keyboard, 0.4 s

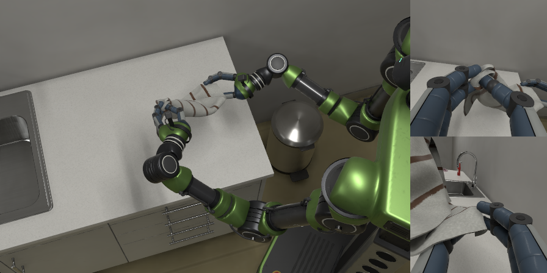R 1 1689 995, -100 7 6, 4 -26 97, 0, tips 0 -4 146, 12 6 148, -12 5 147. L -130 1512 816, -31 34 89, 94 0 33, 0, tips 0 7 146, 12 -5 148, -12 -4 148. Camera 1951, -1 90 43, 100 1 0

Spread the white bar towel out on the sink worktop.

R> a3 r81 w22 i8 e10 l6 L> a3 f66 s25 q9 j1
